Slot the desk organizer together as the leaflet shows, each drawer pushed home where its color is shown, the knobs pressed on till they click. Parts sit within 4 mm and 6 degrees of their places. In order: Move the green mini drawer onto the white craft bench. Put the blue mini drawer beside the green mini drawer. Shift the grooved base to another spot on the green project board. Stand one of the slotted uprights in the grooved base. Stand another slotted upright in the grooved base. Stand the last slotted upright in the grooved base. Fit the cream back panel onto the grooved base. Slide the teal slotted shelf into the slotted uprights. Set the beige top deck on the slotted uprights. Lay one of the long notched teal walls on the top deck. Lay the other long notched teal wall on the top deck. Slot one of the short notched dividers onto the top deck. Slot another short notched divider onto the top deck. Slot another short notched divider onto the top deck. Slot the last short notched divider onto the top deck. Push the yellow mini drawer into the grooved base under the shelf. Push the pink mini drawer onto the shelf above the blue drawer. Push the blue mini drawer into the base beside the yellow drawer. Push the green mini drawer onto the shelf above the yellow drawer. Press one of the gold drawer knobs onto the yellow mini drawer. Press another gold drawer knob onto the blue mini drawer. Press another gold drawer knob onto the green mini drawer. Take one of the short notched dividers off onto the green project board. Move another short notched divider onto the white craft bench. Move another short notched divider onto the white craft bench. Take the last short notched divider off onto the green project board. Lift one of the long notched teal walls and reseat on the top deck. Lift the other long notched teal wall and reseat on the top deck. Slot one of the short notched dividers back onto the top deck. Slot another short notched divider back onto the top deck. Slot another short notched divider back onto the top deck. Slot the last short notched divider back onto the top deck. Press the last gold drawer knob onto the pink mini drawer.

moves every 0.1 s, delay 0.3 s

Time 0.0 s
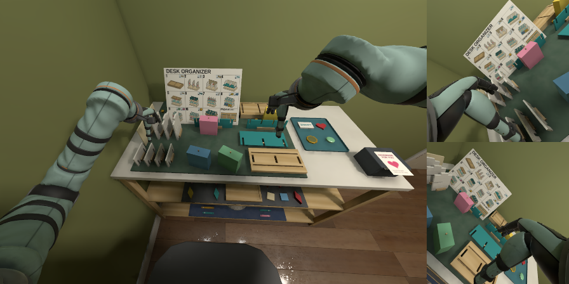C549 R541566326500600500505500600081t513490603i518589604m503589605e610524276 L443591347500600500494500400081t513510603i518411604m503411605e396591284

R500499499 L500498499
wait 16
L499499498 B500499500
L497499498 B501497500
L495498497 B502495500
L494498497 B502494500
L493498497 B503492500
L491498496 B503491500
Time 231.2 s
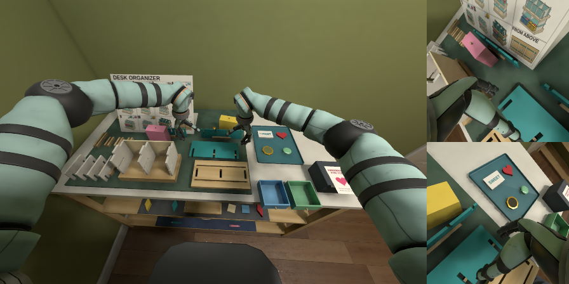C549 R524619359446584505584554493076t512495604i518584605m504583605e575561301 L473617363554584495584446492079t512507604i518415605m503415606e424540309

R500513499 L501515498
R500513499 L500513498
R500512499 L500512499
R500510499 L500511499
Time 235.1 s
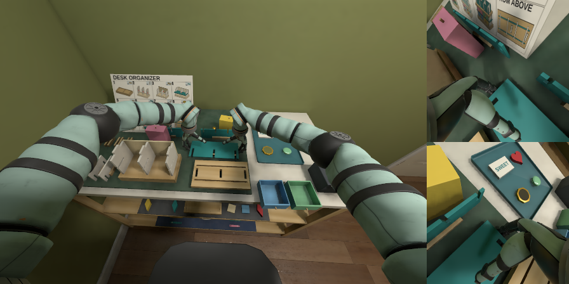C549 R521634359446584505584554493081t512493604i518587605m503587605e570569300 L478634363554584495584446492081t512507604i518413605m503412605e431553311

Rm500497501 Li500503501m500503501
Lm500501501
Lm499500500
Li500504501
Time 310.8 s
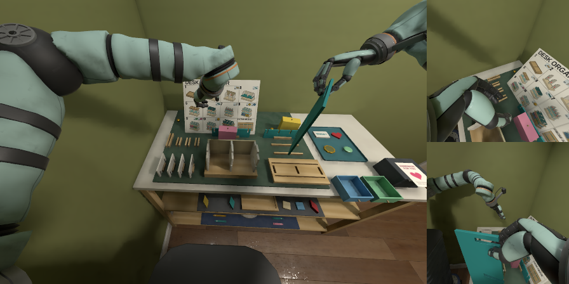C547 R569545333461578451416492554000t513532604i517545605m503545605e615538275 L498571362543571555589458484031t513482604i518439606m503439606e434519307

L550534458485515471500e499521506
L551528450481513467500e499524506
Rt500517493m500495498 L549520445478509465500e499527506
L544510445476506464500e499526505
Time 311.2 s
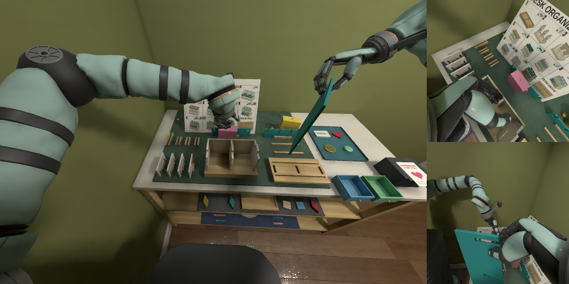C547 R569545333461578451416492554000t513532604i517545605m503545605e615538275 L519588350574559531566429475031t513482604i518439606m503439606e435526309

L537501447475503464500e498525504
L530493453474500465500e498525503
L523487460474498468500e498525502
L516484467476496471500e498524501
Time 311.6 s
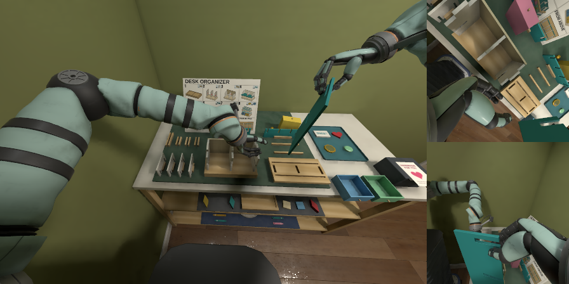C547 R569545333461578451416492554000t512532604i517545605m503545605e615538275 L539594329596526509526404495031t513482604i518439606m503439606e436535311

L510484473478495475500e498524501
L505485480481495479500e497523501
L502487486485496484500e497520500
L501489490490497488500e498514499
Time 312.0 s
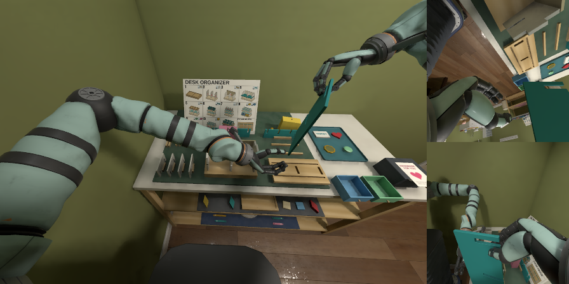C547 R569545333461578451416492554000t512532604i517545605m503545605e615538275 L550588311597479513476410537031t513482604i518439606m503439606e436544312

L500493493494498493500e500509500
Le500505500
L498498498500500499500
hold
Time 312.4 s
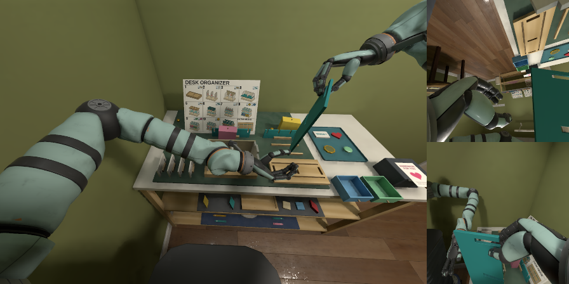C547 R569545333461578451416492554000t512532604i517545605m503545605e615538275 L552583307590464525456426551031t513482604i518439606m503439606e435550312

L499499498
hold
L499499498499499499500
L500499499498499498500
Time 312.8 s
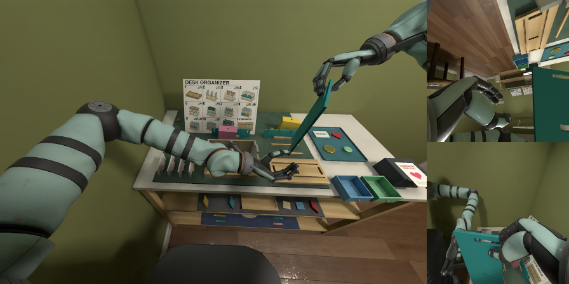C547 R569545333461578451416492554000t512532604i517545605m503545605e615538276 L551583307589463525455428552031t513482604i518439606m503439606e435551312

L500499499497498496500
L501500500495497494500
L502501500493496492500
L503501501492495490500
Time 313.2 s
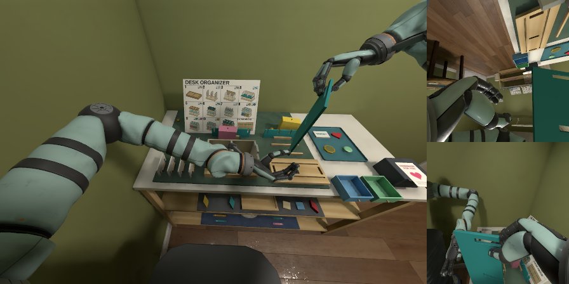C547 R569545333461578451416492554000t512532604i517545605m503545605e615538276 L552583307588461527453430553031t513482604i518439606m503439606e435552312

L503501501491494489500e504529495
L504501501491494488500e505529494
L504502501491494488500
L503502501490494489500
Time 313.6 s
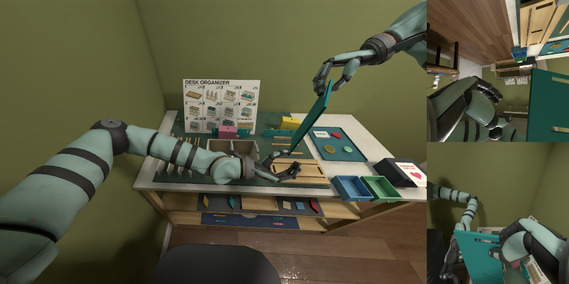C547 R569545333461578451416492554000t512532604i517545605m503545605e615538276 L553584308581454538441443557031t513482604i518439606m503439606e435562311

L503501502490494489500
L503501502491494489500
L503502501491494489500
L504502502491494489500
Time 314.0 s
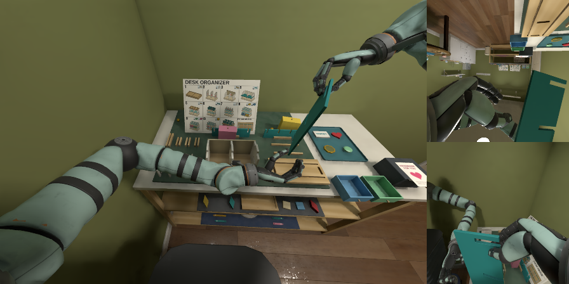C547 R569545333461578451416492554000t512532604i517545605m503545605e615538276 L555585310570449550429460558031t513482604i518439606m503439606e437575308

L504500502491495489500
L504499503492495490500
L504498504494496492500
L505496506495497494500
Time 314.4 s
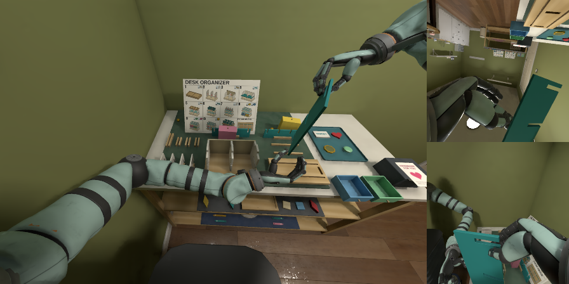C547 R569545333461578451416492554000t512532604i517545605m503545605e615538276 L557586312554447565418484555031t513482604i518439606m503439606e441587302

L504495506497498497500
L503494506498499498500
L502494504
L501495502
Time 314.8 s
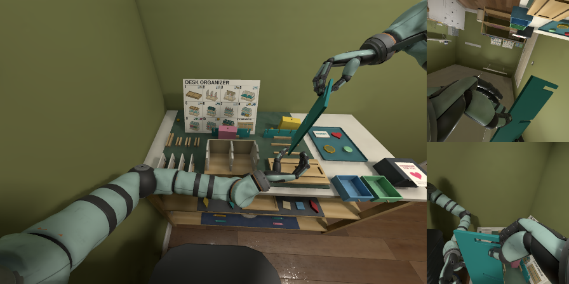C547 R569545333461578451416492554000t512532604i517545605m503545605e615538276 L559585315546448572415497552031t513482604i518439606m503439606e446594298

hold
L499498499
Rt502517493i500488495m501494497
hold
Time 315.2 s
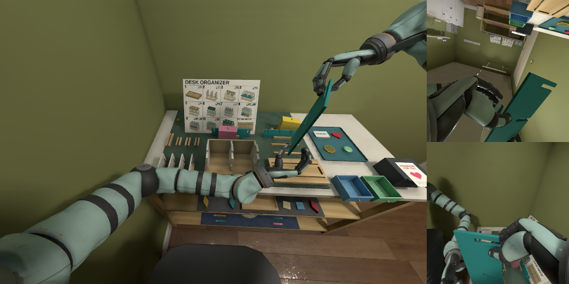C547 R569545333461578451416492554000t512532604i517545605m503545605e614538276 L560584317544448573414499551031t513482604i518439606m503439606e447593298

L499498499
Ri497490496m501493496 L499497500
L500497501
L501496502
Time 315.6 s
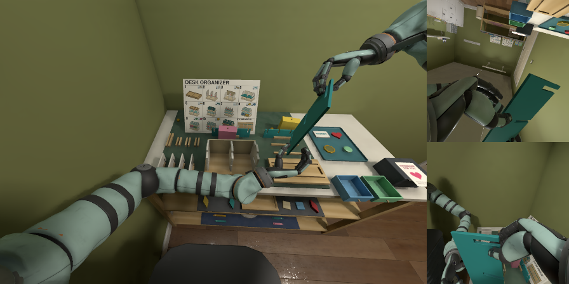C547 R569545333461578451416492554000t512532604i520544605m503545605e615538276 L560584317544448573414499551031t513482604i518439606m503439606e448593298

Ri499488495 L502494504
L503493507
L504492508
L505491509
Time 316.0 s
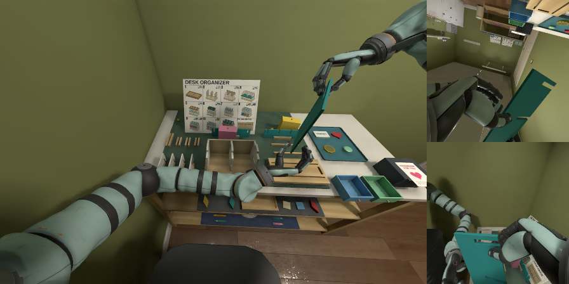C547 R569545333461578451416492554000t512532604i517545606m504545605e615538276 L561583318544448573414499551031t513482604i518439606m503439606e448592298

L505492510
L505492509501500500500
L505491508
L504492507
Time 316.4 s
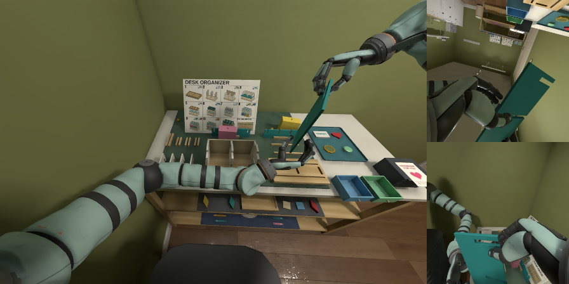C547 R569545333461578451416492554000t512532604i516545605m504545605e614538276 L563580323544448573414499551031t513482604i518439606m503439606e450590300

L503493505
L502495504
L500496502
L499497500
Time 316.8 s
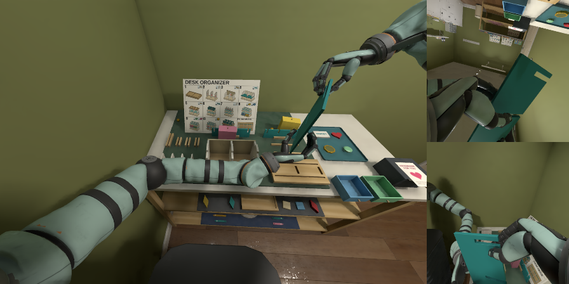C547 R569545333461578451416492554000t512532604i516545605m504545605e614538276 L566577327544448573414499551031t513482604i518439606m503439606e453587301

hold
hold
L501499500501500499500
L502499501502500497500
L502499502503500497500
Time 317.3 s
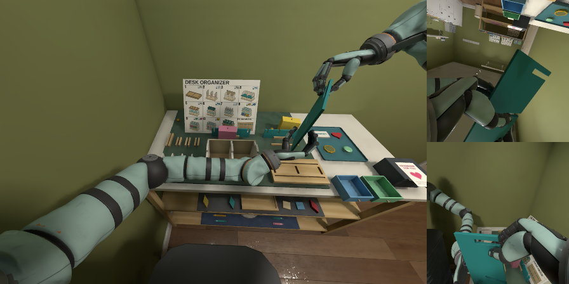C547 R569545333461578451416492554000t512532604i516545605m504545605e614538276 L567576328544448573414499551031t513482604i518439606m503439606e454586301

L502500502503500497500
L501499501
hold
hold
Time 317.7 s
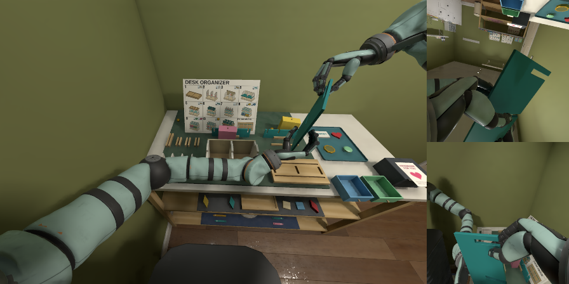C547 R569545333461578451416492554000t512532604i516545605m504545605e614538276 L568577329542444571414500551031t513482604i518439606m503439606e456586301

Lt500498501i500504500m500504500
Lt500496501i500506500m500506500
Lt500495500i500506500m500506500
Lt500494500i500506500m500506500
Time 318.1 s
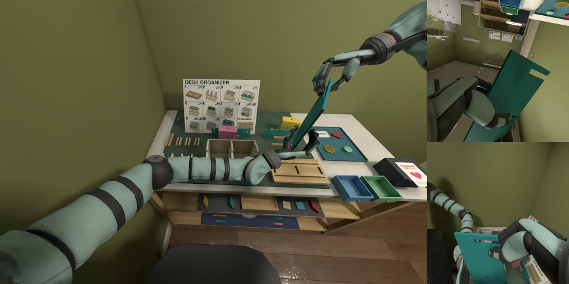C547 R569545333461578451416492554000t512532604i516545605m504545605e614538276 L568577329542443571414501551031t513482604i518439606m503439606e458586300

Rt503517493i501487494m500494497 Lt500494500i500506500m500506500
Li500506500m500506500
Ri499489495 Lt500495500i500507500m500506500
Rt503518493i496493497 Lt500499499i500507499m500506499
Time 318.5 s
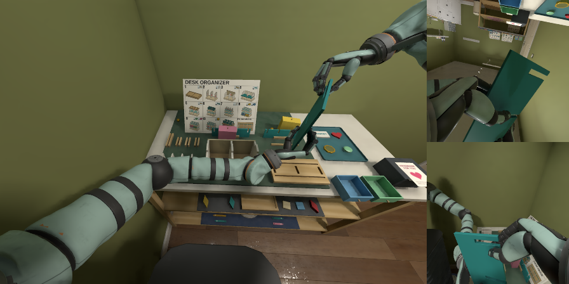C547 R569545333461578451416492554000t512532604i516545606m504545605e614538276 L568577329542443571414501551017t513477605i518447606m503446606e458586300

Li500507499m500506499
Rt504518493i498490496 Lt500497499i500502499m500501499
Lt500491498i500504498m500501499
Ri499488495 Lt501484495i499508496m500503498
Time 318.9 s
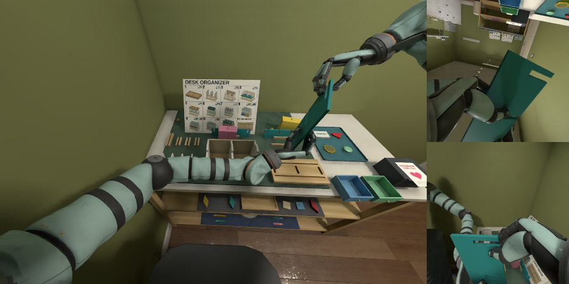C547 R569545333461578451416492554001t512532604i518545605m504545605e614538276 L568577329542443571414501551006t513473605i518455605m503454605e458586300

Lt502481493i499512495m500505497
Lt502483494m501506497
hold
hold
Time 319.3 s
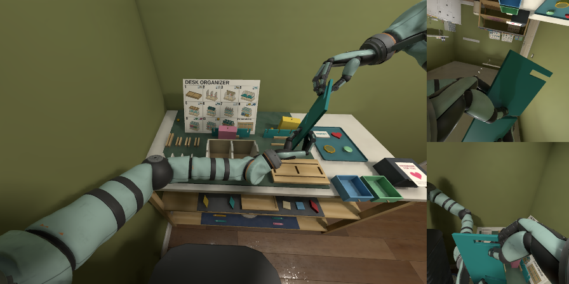C547 R569545333461578451416492554000t512532604i519545606m504545605e614538276 L568577329542443571414501551002t513470604i517456605m503455605e458586300

hold
Rt502509497i498495498m500497499
Rt500501500i499500500m500499500
Rt500499500i500501500m500501500
Rt500499500i501501500m500502500
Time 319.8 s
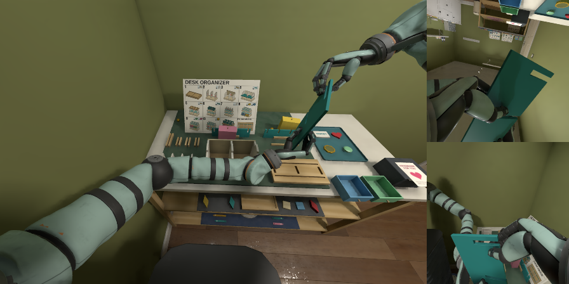C547 R569545333461578451416492554000t512532604i519544606m504545605e614538276 L568577329542443571414501551001t513469604i519457605m504455604e458586300

Rt500498499i501502499m500502499
Rt500498500i501503500m500503500
Rt501492500i500510500m500508500
Rt501487500i499515500m500513500
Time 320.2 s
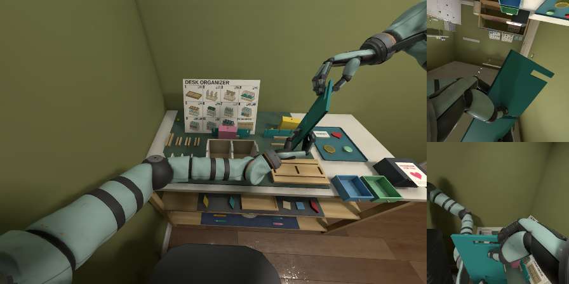C547 R569545333461578451416492554005t512529605i519546606m504547605e614538276 L568577329542443571414501551001t513469604i519457605m504455604e458586300

Rt501485500i499516500m500513500
Rt500490500i499511500m500511500
Ri499505500
hold
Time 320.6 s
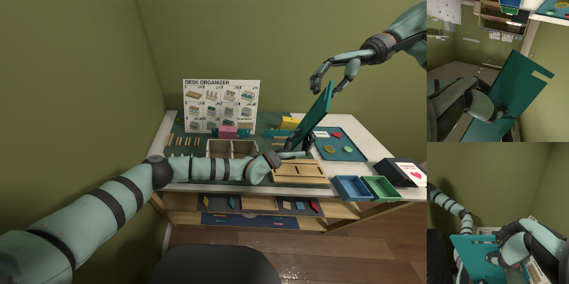C547 R569545333461578451416492554020t513523604i519555606m504555605e614538276 L568577329542443571414501551001t513469604i519457605m504455604e458586300

hold
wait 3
R499497500 Lt503483493
R500495501
R502492503
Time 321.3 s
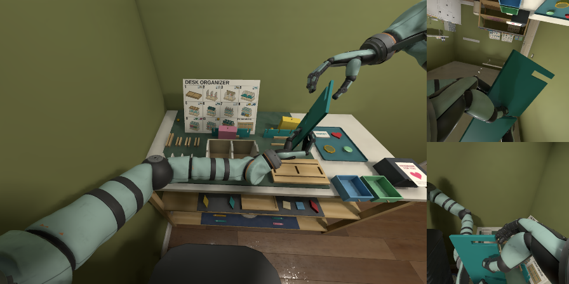C547 R569545333461578451416492554041t512512604i518565606m503566605e614538276 L568577329542443571414501551001t513469604i519457605m504455604e458586300

R503489505
R504487506 L498498498
R506485507 L497499498
R508487506501500500500 L494499498500498502500
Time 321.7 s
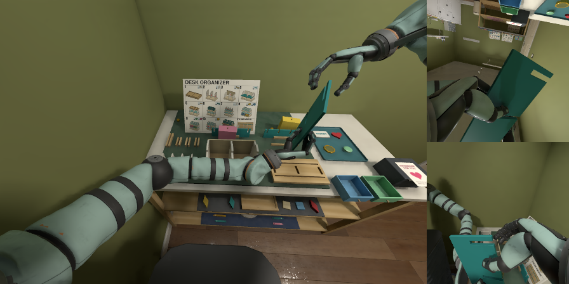C547 R570543335461578451416492554041t512512604i518565606m503566605e613537277 L568577329542443571414501551001t514469604i519456605m504455604e458586300

R509491505 L492500497499497504500
R511495503502500499500 L489501497499496506500e488502502
R513499501502499499500 L485502497499494508500e484503502
R514503500502499499500 L483502495499492509500e482504501
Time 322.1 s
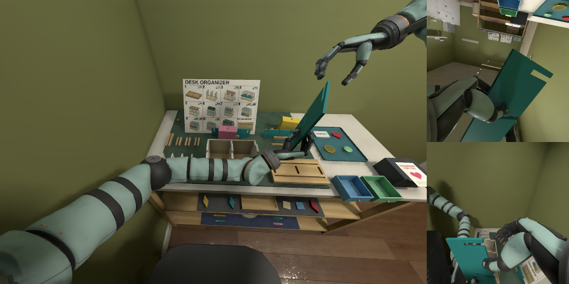C547 R574538338461578452416491554041t512512604i518565606m503566605e609533280 L567577329542444572413499550001t514469604i519456605m504455604e456586300

R514505499503499498500 L481503494498492510500
R515506498503499498500 L481503495498492511500
R516506498503499499500 L481503496499492511500
R516506499503499499500 L481503496499491511500
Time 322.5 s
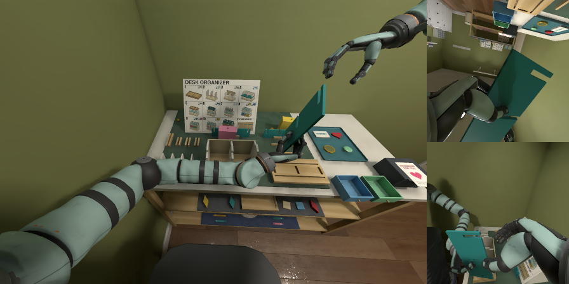C547 R581539340462580453416491553041t512512604i518565606m503566605e607531282 L561579328541451577409489541001t514469604i519456605m504455604e449588301

R515506499503499498500 L481503496498491511500
R513507498503499498500 L482504496498492511500
R512507498503499499500 L482504496498492511500
R511509497504499498500 L483504496499493512500
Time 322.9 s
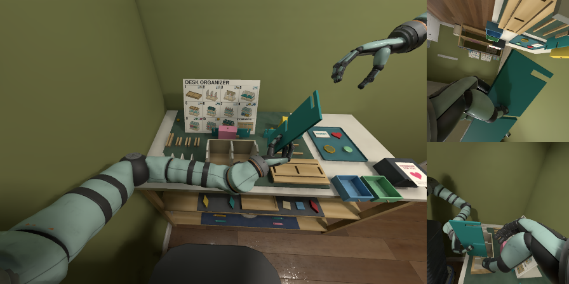C547 R589542340464582457415490551041t512512604i518565606m503566605e607531282 L553582327539460583408474530001t514469604i519456605m504455604e442586303

R509511497504499498500 L483504496499494512500
R506512497504499498500 L484504496499495512500
R504513497504499498500 L484504497500496513500
R504514497504499499500 L485504496500496514500
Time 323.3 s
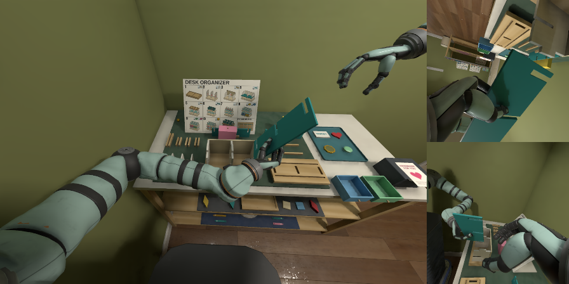C547 R595547340466585460414489549041t512512604i518565606m503566605e608531282 L545585326536468588412458521001t514469604i519456605m504455604e438582305

R503514497504499499500 L485505496500496514500e498485506
R502515498504499498500 L485505496499497513500
R502514498504499498500 L486504496499497512500
R500508498 L491502497500498508500
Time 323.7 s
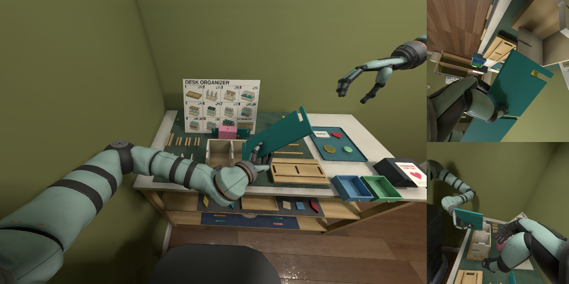C547 R598553340469588465413488547041t512512604i518565606m503566605e611534279 L538588324537476590421440516001t514469604i519456605m504455604e436578307

hold
hold
Lt502484494i498513494
R498499498501500500500 L498498499500499500500
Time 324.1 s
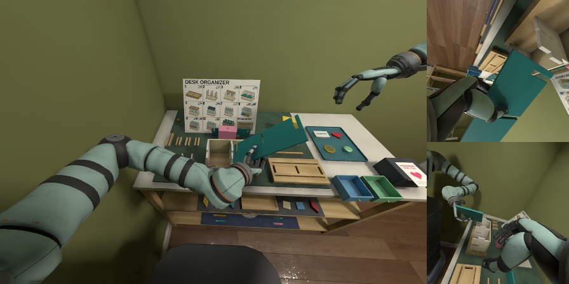C547 R599559340471590468412488546041t512512604i518565606m503566605e613537277 L534590323538481591431429514001t514469604i519456605m504455605e434573309

R500505498502499499500 L493501498500498505500
R502512498503499499500 L488504496500497511500
R503515497504499499500 L486505495500497513500
R504515497505499498500 L485505496499497514500
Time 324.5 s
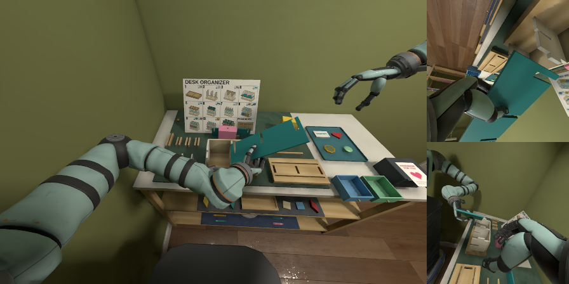C547 R599559340471591469412487545041t512512604i518565606m503566605e614537277 L533591323537482591432428513001t514470604i521458605m504455605e435573309

R503515497505499498500 L485506496499497514500t503482493i495510495
R502515497504499498500 L485506495500497513500
R501517497505498498500 L485507495500497513500
R499520497506498498500 L486509495500497513500
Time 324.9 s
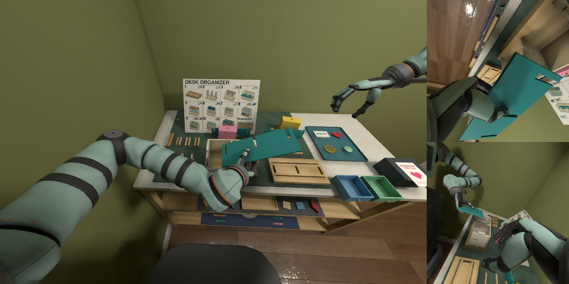C547 R601567340474593474411487543041t512512604i518565606m503566605e616540274 L527594322536489593447416511001t514470604i521458605m505455605e434570309

R498524496506499498500 L486512493500498512500
R496527495506498498500 L486515491500499512500
R494530495507498498500 L486517490500499512500
R492533495508498497500 L486518490500500511500
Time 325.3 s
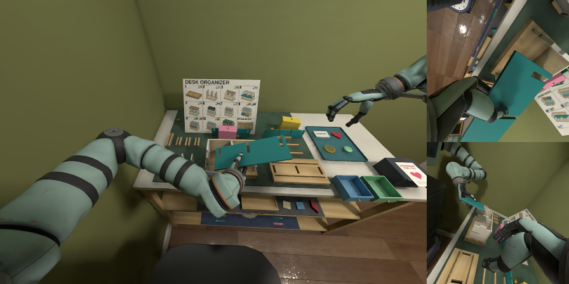C547 R602576339477595481409486540041t512512604i518565606m503566605e619544270 L521599320534496594464407509001t513470604i516457605m504455604e435569310

R492532495508498497500 L487519490501500511500
R493531495507498498500 L487519490501500511500
R494529495506498498500 L488519491500500509500
R495527496506498498500 L490518493500499507500e503506498
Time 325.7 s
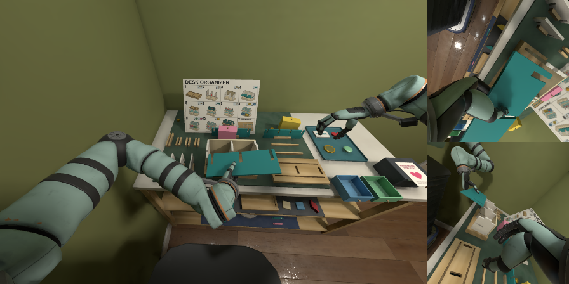C547 R600591338482598491408486535041t512512604i518565606m503566605e622550265 L515607317534501594481402508001t513470604i516457605m504455604e435571309

R495524497504499499500 L493517495500499505500
R495522498503500499500 L496517497500500504500
R495519499 L498517499
R496516499 L499516500
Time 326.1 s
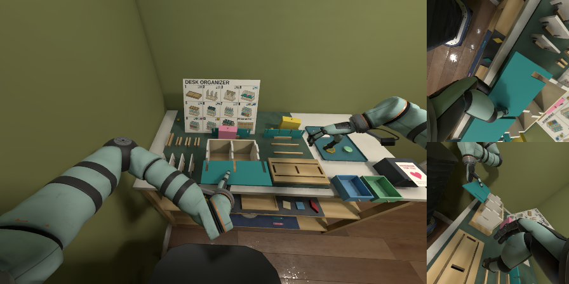C547 R598602337484599498406486532041t512512604i518565606m503566605e624555261 L511615314534504594493400507001t513470604i516457605m504455604e436575308

R496515499 L498515501
R496514499 L498514501
R496511498 L499512500
R497508498 L499509500
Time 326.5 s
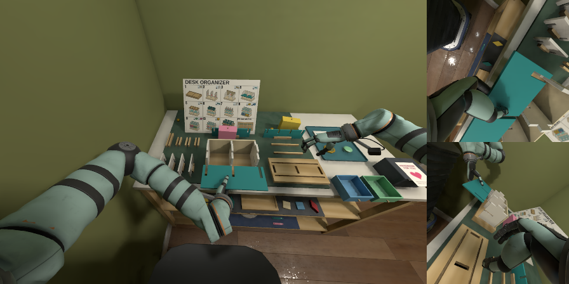C547 R597613337485599501406486531041t512512604i518565606m503566605e624559261 L510624314533505594497400507001t513470604i516457605m504455604e437578307

R498505499 L499506500
R498503499 L499503500
hold
hold
